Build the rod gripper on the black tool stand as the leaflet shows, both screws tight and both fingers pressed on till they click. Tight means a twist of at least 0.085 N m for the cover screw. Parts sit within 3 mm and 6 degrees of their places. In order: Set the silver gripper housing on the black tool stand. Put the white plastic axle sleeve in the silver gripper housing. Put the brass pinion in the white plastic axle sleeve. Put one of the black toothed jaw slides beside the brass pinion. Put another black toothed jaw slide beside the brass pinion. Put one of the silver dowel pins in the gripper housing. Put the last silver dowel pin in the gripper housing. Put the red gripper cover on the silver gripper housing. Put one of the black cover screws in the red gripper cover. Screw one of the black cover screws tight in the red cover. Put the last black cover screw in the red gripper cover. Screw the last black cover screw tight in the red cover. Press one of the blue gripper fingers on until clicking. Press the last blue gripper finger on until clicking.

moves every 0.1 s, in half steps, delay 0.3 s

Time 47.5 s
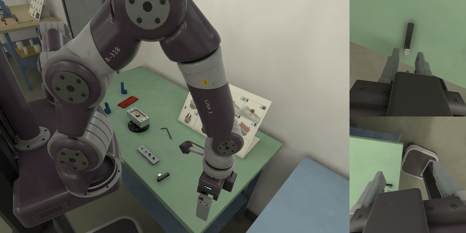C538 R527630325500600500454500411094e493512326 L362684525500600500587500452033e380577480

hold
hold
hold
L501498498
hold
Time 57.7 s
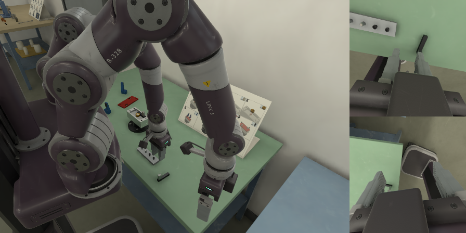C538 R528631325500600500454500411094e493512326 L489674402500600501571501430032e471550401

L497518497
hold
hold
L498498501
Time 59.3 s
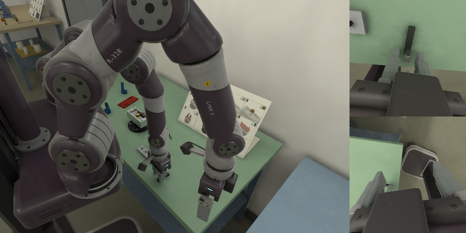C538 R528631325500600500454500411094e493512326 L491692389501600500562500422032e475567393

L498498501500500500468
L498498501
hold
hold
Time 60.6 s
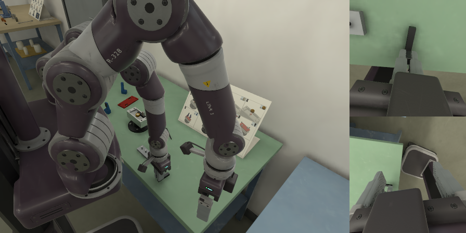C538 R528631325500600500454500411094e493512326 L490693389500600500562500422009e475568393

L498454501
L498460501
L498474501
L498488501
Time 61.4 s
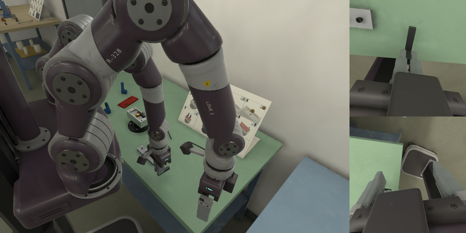C538 R528631325500600500454500411094e493512326 L490683389500600500562500422009e473558394

B498505497
B493514493
L495496503499500498500 B488524488
L491496505 B484533483
B481541479
B478548476
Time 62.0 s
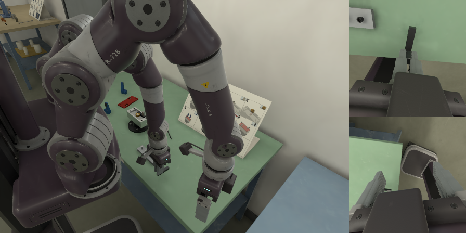C538 R526631325500600500453500412094e490512327 L489683390500600500562501421009e471558395

B475553473
B473558471
B473560470
B472560469
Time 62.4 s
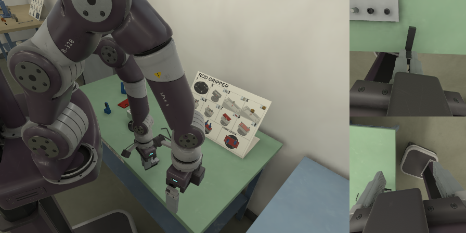C538 R507630330500600500448500415094e472512334 L474683397501600500557500418009e457558403

B473559470
B474556472
B476552473
B479546476
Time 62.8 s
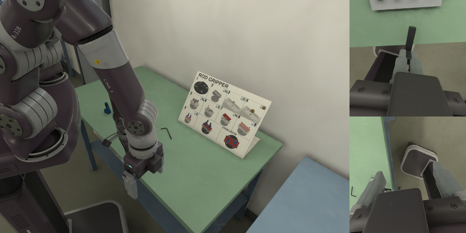C538 R484631338500600500441500419094e447512346 L457683407501600500550500413009e438558416

B482538481
B486529485
B490520490
B495510495
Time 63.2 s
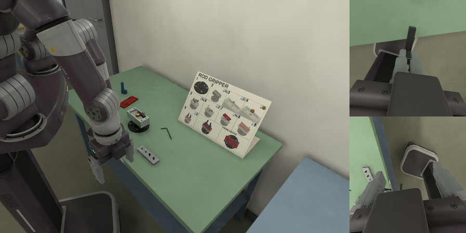C538 R459630350500600500434500425094e426512359 L438683421501600500542499409009e422559429

hold
hold
hold
hold
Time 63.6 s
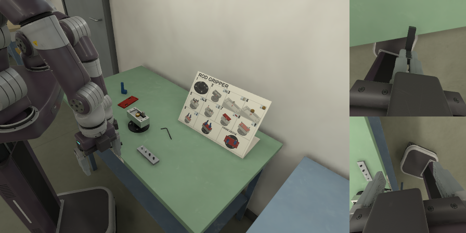C538 R450630355500600500431500427094e417512365 L431683427501600500539499408009e416558435

hold
hold
hold
hold
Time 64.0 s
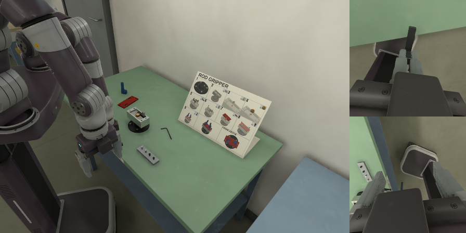C538 R451631353500600500431500427094e417512365 L432683426500600500539500408009e416558435

L501494510500506500500
L504490524500514500500
L510482545500526500500
L517474564500538500500
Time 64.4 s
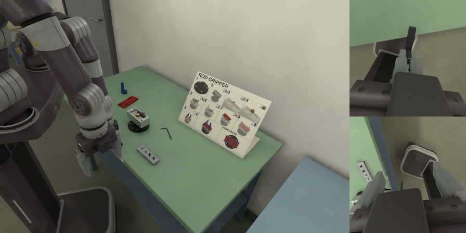C538 R450631354500600500431500427094e417512365 L432683426500600500539500408009e416558435

L521470579500548500500
L524466589502554499500
L524466591502556499500
L527466592502558499500
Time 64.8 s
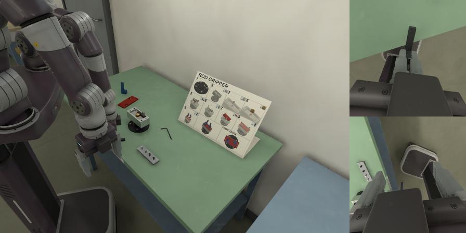C538 R450631354500600500431500427094e417512365 L434679435500600499521499402009e418555442

L525464593502556499500
L525464593502556499500
L524466591502556499500
L526470588502556499500
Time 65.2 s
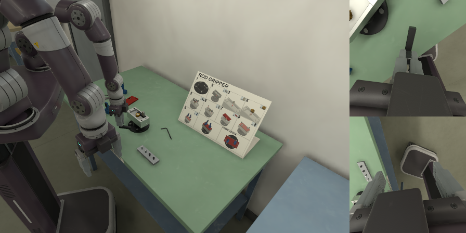C538 R450631354500600500431500427094e417512365 L440672454500600499479499402009e420549458

L521492577502548499500
L516516560502536499500
L507526533502520499500
L501524512
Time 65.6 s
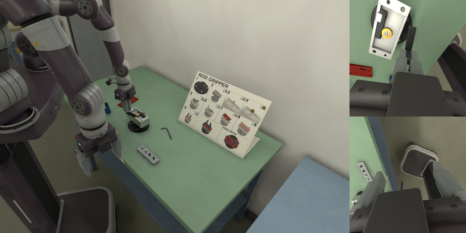C538 R450631354500600500431500427094e417512365 L445665474500600499440499420009e419544473

L498514501
hold
hold
hold
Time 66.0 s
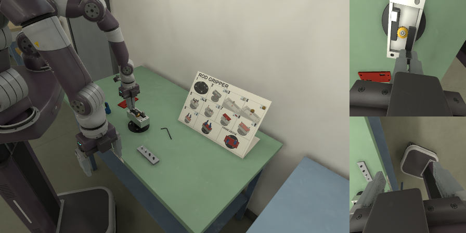C538 R450631354500600500431500427094e417512365 L447670482500600500428500431009e422549478

L501500502
L501502502
L499506502
L498508501
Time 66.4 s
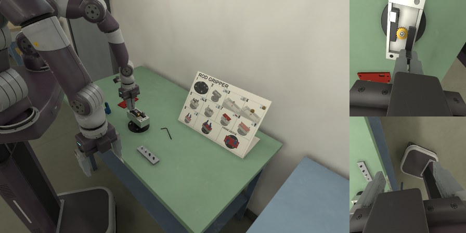C538 R450631354500600500431500427094e417512365 L447671482500600500428500431009e422549478

L498512501
L498514501
hold
L498510501
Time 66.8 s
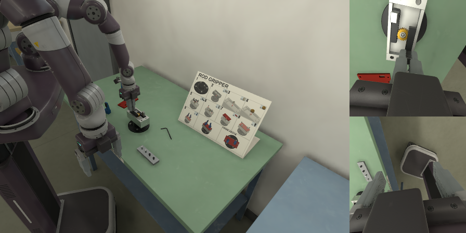C538 R450631354500600500431500427094e417512365 L448672482500600500428500431009e422551478

hold
hold
L498502501
L498494501
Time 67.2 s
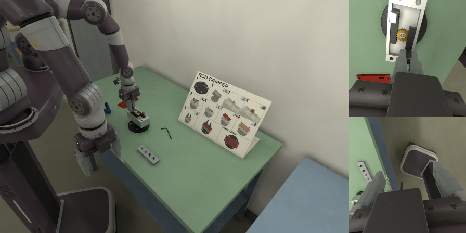C538 R450631354500600500431500427094e417512365 L447673482501600499428500431009e423551479

L498492501501502502500
hold
L496496501
L496502501
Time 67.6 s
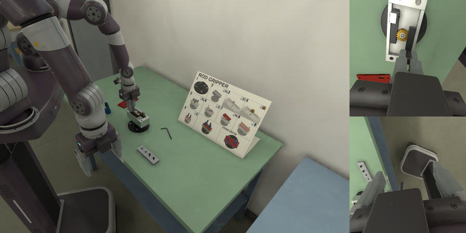C538 R450631354500600500431500427094e417512365 L447673482500600500428500431009e422551478

L496508501
L498512501
hold
L498502501
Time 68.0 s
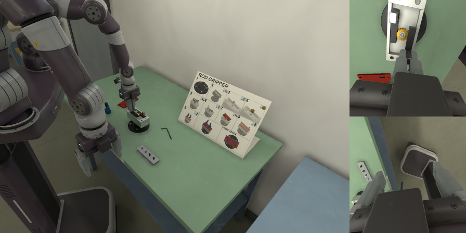C538 R450631354500600500431500427094e417512365 L447672482500600500427500432009e422551478

hold
hold
L498500501
L498504501
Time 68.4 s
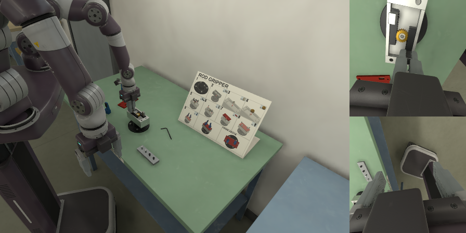C538 R450631354500600500431500427094e417512365 L447674482500600500427500432009e423552479

L498506501
L498506499
hold
L498504501500500500510
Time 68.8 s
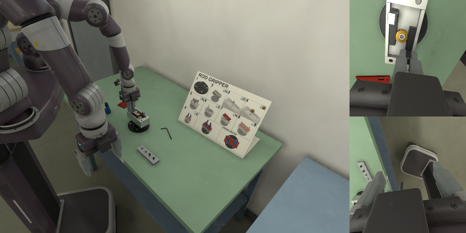C538 R450631354500600500431500427094e417512365 L447675482500600500427500432009e423553479

L498504501500500500508
hold
hold
L496496499
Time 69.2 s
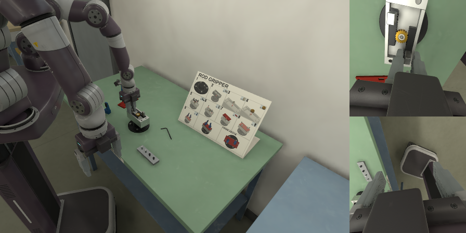C538 R450631354500600500431500427094e417512365 L447676482500600500427500432019e424554478

L496486499
L499472498500500500503
L504448491
L508438477
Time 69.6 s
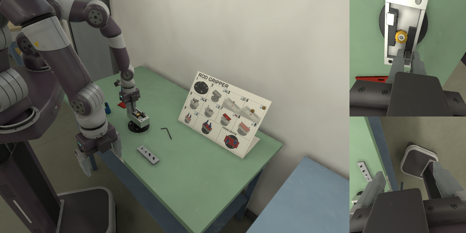C538 R450631354500600500431500427094e417512365 L447676482500600500427500432017e424554478

L517464446
L528500418
L534522404
L536528401498498501500
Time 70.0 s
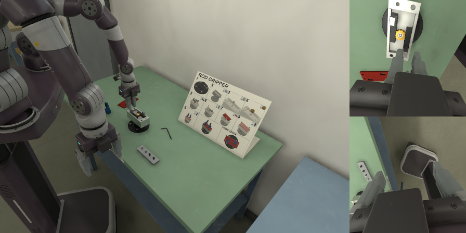C538 R450631354500600500431500427094e417512365 L449665479500600500427501432020e421546476

L534528402
L532528402
L532528402
L531530407
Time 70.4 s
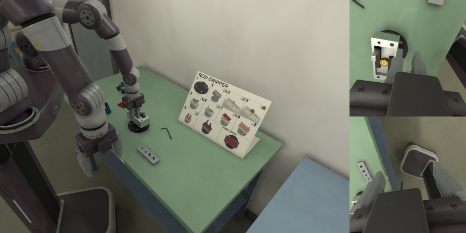C538 R450631354500600500431500427094e417512365 L457670458499600501428500431020e424550463

L527544422
L518554443
L509548471
L504534491
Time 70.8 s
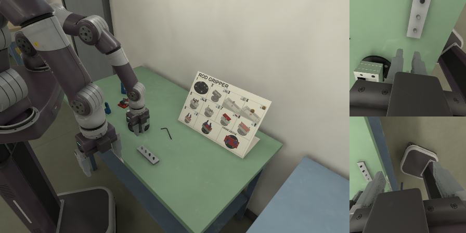C538 R450631354500600500431500427094e417512365 L464677437499600501428500431020e427560449

L498518499
L498504501
hold
hold
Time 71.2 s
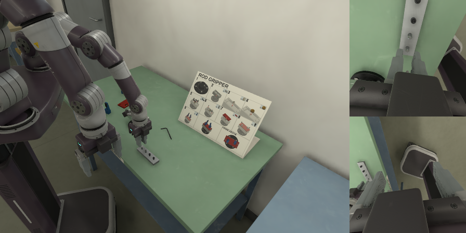C538 R450631354500600500431500427094e417512365 L466686432499600500428500431020e429572444

L499504502
L499512502
L499518502499498498500
L497522503
L497518503
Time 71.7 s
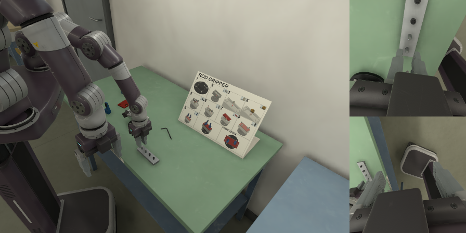C538 R450631354500600500431500427094e417512365 L467687432500600500428500431020e429573444

L499512502
L498506501
hold
hold
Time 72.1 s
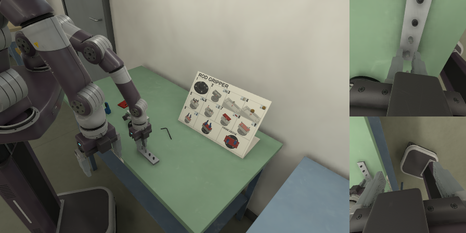C538 R450631354500600500431500427094e417512365 L467691432500600500428500430020e429577444

L499498502500500500480
hold
hold
hold
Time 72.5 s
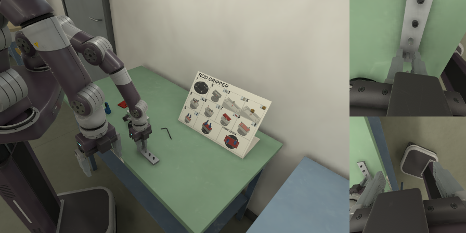C538 R450631354500600500431500427094e417512365 L467692432500600500428500430020e429578444

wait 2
L498488501
L497474503
L496454509
L497440519
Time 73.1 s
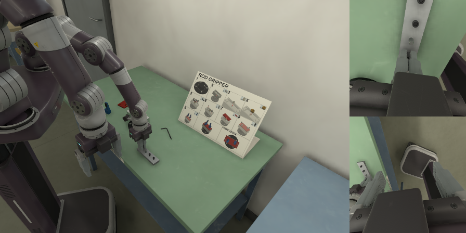C538 R450631354500600500431500427094e417512365 L467692432500600500428500430007e429578444

L495436543
L491440567
L489448582
L490450587
